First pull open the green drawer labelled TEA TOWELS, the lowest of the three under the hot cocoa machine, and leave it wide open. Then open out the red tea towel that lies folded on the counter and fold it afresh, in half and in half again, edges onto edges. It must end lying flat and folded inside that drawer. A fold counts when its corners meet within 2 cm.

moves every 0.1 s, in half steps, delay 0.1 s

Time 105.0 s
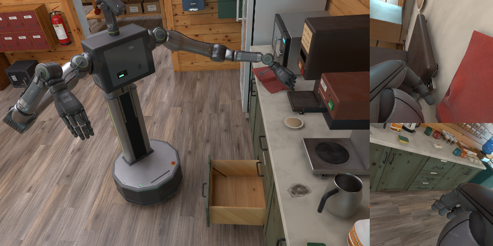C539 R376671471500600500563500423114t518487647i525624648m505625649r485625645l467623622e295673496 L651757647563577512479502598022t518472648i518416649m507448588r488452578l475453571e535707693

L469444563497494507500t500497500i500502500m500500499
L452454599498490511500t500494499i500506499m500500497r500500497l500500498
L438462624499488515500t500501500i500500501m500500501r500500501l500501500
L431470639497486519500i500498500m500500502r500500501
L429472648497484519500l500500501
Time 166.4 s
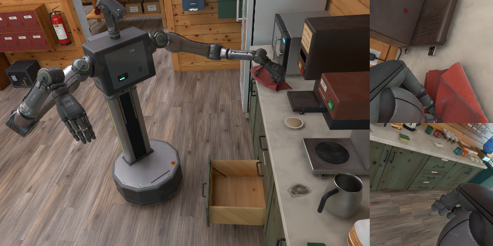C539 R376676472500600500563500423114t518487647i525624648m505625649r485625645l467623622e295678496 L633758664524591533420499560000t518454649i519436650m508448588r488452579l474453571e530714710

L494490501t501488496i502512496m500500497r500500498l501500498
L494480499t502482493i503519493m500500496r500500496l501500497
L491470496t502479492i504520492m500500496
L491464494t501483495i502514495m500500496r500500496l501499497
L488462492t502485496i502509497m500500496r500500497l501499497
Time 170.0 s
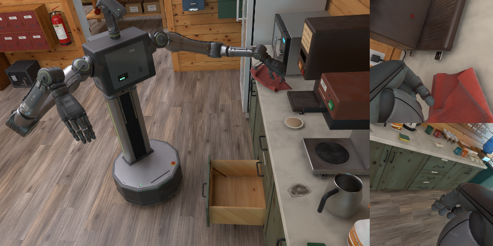C539 R376676472500600500563500423114t518487647i525624648m505625649r485625645l467623622e295678496 L633752663524591533420499559020t518471648i518417649m508448589r488452579l474453571e531710710

L507520507
L503520506500500500500
L501520504
L498520502
L498520502
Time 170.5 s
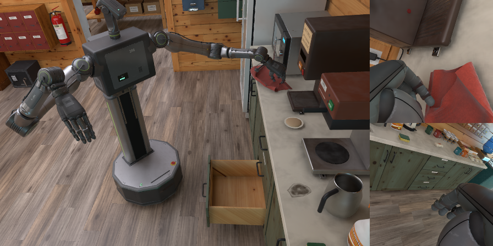C539 R376676472500600500563500423114t518487647i525624648m505625649r485625645l467623622e295678496 L634756664523591533420499560020t518471648i518417649m508448589r488452579l474453571e531712709

L498520500
hold
hold
Li500500501
Li500501500
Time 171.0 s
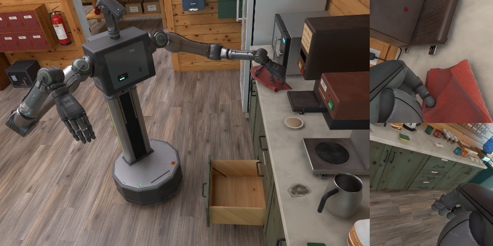C539 R376676472500600500563500423114t518487647i525624648m505625649r485625645l467623622e295678496 L634758664524591533420499560019t518471648i518418650m508448589r488452579l474453571e530713708

hold
Li500501499
L496504503
hold
Li501501500
Lt501496500i501503500m500500499r500500499l501500499
L495504505t501491498i501508498m500500497r500500497l501500497
L493504505t501485497i502514497m500500496r500500496
L491504508t501485496i502515496m500500496l501500497
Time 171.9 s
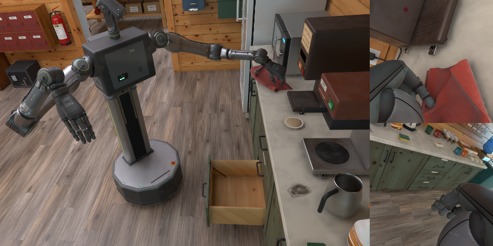C539 R376676472500600500563500423114t518487647i525624648m505625649r485625645l467623622e295678496 L634759664524591533420499560012t518465647i518422648m508448587r488452577l475453569e530713708

L491502508m500500496r500500497l501499497
L491500508t501494499i501506499m500500496r500500497
L491498506i500504500m500500496r500500497l500500497
L491498506t501496500m500500496r500499497l500500497
L491500506t501495499i501505499m500500496r500499497
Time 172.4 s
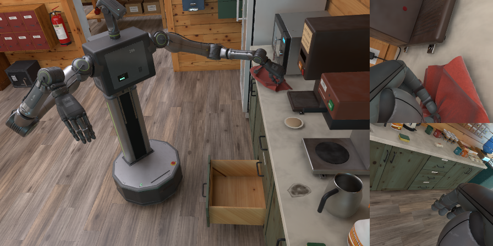C539 R376676472500600500563500423114t518487647i525624648m505625649r485625645l467623622e295678496 L633759665524591533420499560000t519453645i520435646m508448580r489452572l475452565e530714710

L491500508t501494499i501506499m500500497r500499497l500499497
L491500508m500499497r499499497
L491500508t501493498i501507498l500499498
L491502508500500500500t501492498i501508498m500499498r499499498l500499499
L491502508r500498499l500499499
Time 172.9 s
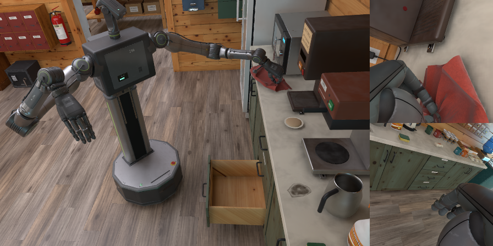C539 R376676472500600500563500423114t518487647i525624648m505625649r485625645l467623622e295678496 L632759666524591533420499560000t518452646i520435647m508447575r488451568l474451561e529713712

L491502508i501509497r500498499
Lt501491497i502510497
hold
Lt501490497
Li501511496
hold
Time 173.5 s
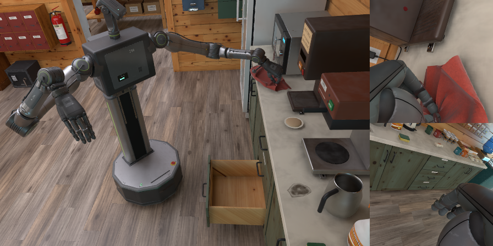C539 R376676472500600500563500423114t518487647i525624648m505625649r485625645l467623622e295678496 L631758666524591533420500560000t518451646i520435648m508447574r488449567l474450561e529713714

Li502511496
Lt501490496
hold
L496502503
L494496501
L494490499
L493482497
L495474495t501492498i501509497
L495468493t500497500i500504499
L493468493t500499500i500502499
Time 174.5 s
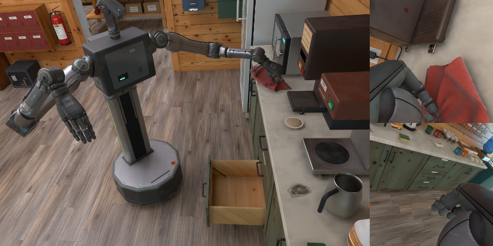C539 R376676472500600500563500423114t518487647i525624648m505625649r485625645l467623622e295678496 L630756666524591533420499560000t518450646i520437647m508447574r488449567l474450561e529712714

L493468493t500498499i500502499m500500501
L493472493t501495499i501505499
L495478495t500501502i500498502m499501514r500503512l501503510
Lt500500502i500500502
Lt500498501i500502501
